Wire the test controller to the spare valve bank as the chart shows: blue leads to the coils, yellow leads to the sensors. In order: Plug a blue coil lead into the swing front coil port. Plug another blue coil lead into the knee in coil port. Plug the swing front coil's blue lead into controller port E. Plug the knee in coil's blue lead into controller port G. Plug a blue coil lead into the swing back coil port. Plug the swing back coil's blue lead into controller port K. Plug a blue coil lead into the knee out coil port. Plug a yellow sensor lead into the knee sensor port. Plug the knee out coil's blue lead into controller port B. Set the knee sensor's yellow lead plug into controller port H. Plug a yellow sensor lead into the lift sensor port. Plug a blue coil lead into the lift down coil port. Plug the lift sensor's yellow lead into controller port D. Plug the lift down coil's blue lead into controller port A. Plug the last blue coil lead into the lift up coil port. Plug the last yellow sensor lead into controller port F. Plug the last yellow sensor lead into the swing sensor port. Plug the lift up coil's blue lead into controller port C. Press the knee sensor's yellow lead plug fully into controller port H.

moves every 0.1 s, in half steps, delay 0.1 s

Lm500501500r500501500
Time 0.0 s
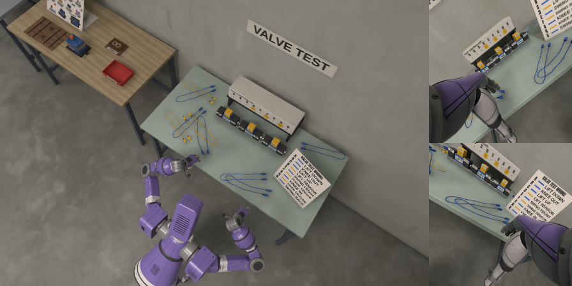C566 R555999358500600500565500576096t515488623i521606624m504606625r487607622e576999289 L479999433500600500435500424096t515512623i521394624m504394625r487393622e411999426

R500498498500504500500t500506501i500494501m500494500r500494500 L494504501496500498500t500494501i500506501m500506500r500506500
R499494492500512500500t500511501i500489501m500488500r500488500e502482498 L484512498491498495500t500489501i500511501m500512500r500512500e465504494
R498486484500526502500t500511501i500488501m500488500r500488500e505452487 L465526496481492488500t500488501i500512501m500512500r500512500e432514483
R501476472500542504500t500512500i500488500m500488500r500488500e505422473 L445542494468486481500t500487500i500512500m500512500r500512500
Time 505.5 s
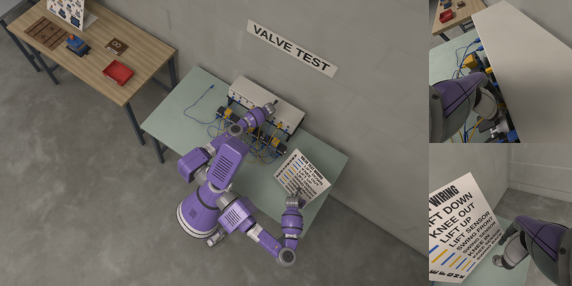C566 R638991383488578561582543462014t515526624i515568625m506543574r490540566e605945290 L603999526544590494576459450000t514462624i516440626m507455563r490457555e545946466

hold
L504500500e480506524
L500500496t504481492i503523490e458514545
L498500496t501493498i501508498e462512538
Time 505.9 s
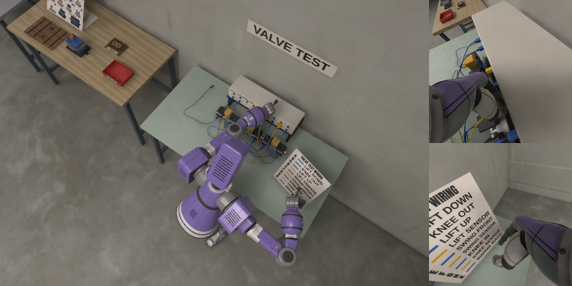C566 R638991383488578561582543462014t515526624i515568625m506543574r490540566e605945290 L603999526544590494577460450000t515462624i517440626m507455563r490457555e543947468

L498500498500498498500t499500500i499500500e478506520
L499500494t498501500i496499500e483504514
L495500490500496500500t498502499i499498499
L491502489500494500500i499498499
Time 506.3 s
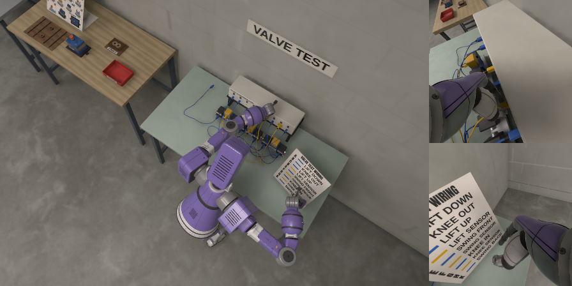C566 R638991383488578561582543462014t515526624i515568625m506543574r490540566e605945290 L602999525544590495577459451003t515464624i517437626m507455563r490457555e537948474

L489502489500494500500t499507500i498495499m500501502r500501502
L491502493500496500500t500508501i498494500m500501506r500501505
Lt501507501i499497500m500502507r500501505
Lm500501507r500501505
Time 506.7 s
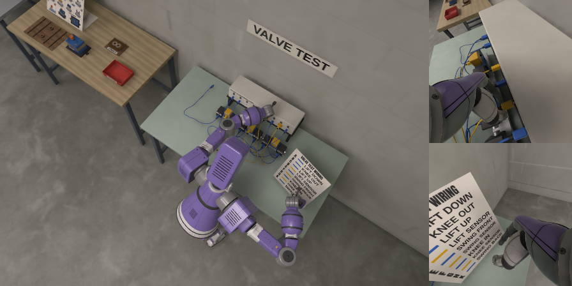C566 R638991383488578561582543462014t515526624i515568625m506543574r490540566e605945290 L600999523545589497579459454012t514471624i515432625m507456566r490458559e533950477

Lm500500505r500501505
L502498500t500501500r500501505
L511498505m500500502
L515498508m500500502r500501502
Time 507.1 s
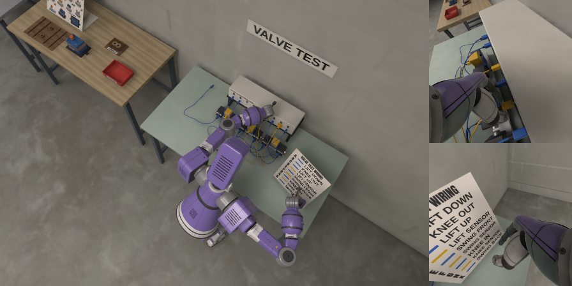C566 R638991383488578561582543462014t515526624i515568625m506543574r490540566e605945290 L601999523545589497579459454014t515473624i516432625m507457572r490459565e533950477

L511498505
hold
L500500502
Lt500497500i499503500
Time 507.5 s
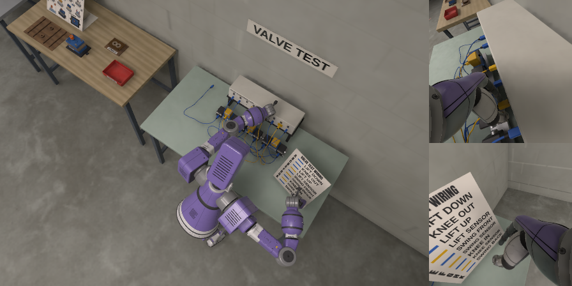C566 R638991383488578561582543462014t515526624i515568625m506543574r490540566e605945290 L603999524545589496579459454014t515473624i516432625m507457574r490460566e538948473

Lt500495500i499505500
Li500505500
Lt500496500i501506500
Lt500496500i500500499
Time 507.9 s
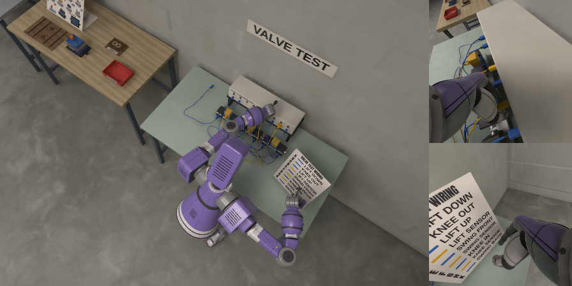C566 R638991383488578561582543462014t515526624i515568625m506543574r490540566e605945290 L603999525544590497579459454008t515469624i515435626m507457574r490460566e538948473

Lt500496500i500499500
Lt500496500
Lt500496500
Lt500496500
Lt500496500
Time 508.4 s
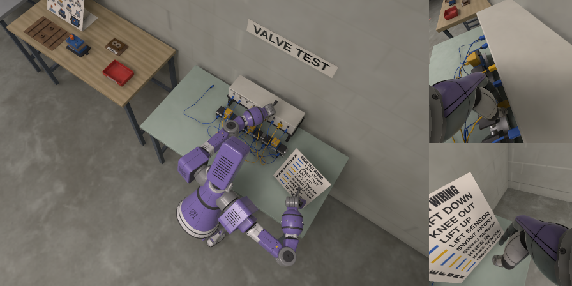C566 R638991383488578561582543462014t515526624i515568625m506543574r490540566e605945290 L603999525545589497579459454002t515463624i515435626m507457574r490460566e538948473

Lt500496500
Lt501495498i501508498
Lt502485494i503519494m500500497r500500498
Lt503475488i505528488r500500497
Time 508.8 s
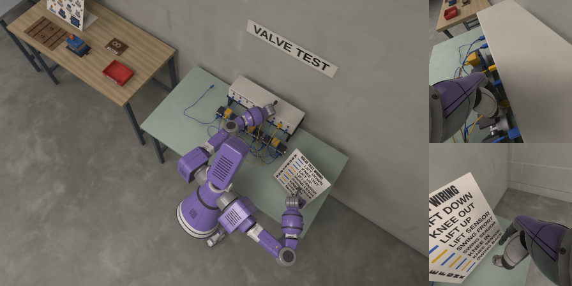C566 R638991383488578561582543462014t515526624i515568625m506543574r490540566e605945290 L603999524545589497579459454000t515461624i515436626m507457574r490460566e538948473

Lt503473486i505529487m500500497r500500497
L502498502t503473487m500500497r500500497
L504498504m500500497r500500497
L507498505m500500497r500500497
